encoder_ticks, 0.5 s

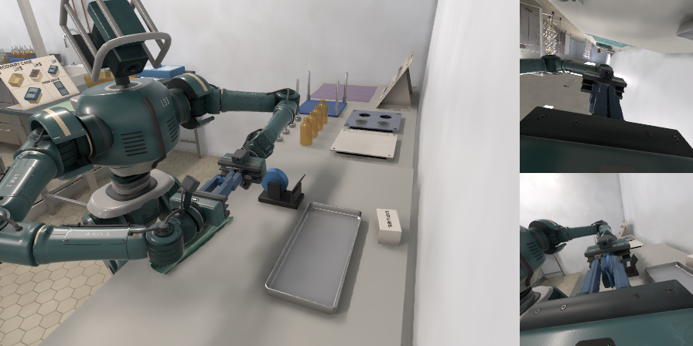R joints 82 47 -91 92 2 60 -100, 443 -44 1069, -26 96 6, 97 26 0, 22. L joints 83 45 -93 117 -47 3 129, 444 -44 1045, 26 -96 -12, 97 26 0, 2. Torso joints 353. Base. Camera 933 -485 1440, -57 67 -48, 77 63 -5
2979,2582,1010,3094,2070,2735,910,22,2992,2560,989,3379,1515,2084,3512,2,353,0,0,2048

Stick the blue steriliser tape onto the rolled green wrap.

2980,2579,1010,3090,2069,2740,911,16,2992,2560,989,3379,1515,2084,3513,4,353,0,0,2048
